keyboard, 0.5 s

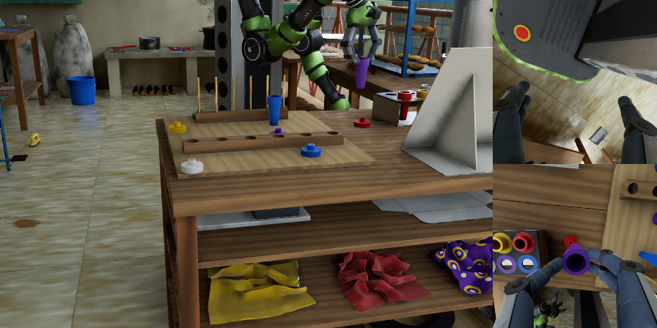R 321 184 1409, 6 99 -11, -92 1 -40, 31, tips 0 -24 145, 12 25 147, -12 24 146. L 270 655 1980, -34 91 23, -76 -41 51, 126, tips 0 75 145, 12 -74 147, -12 -74 146. Base. Camera 1179, 0 33 94, 100 -1 0

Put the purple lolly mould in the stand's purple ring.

R> d97 f8 w66 q14 j1 x15
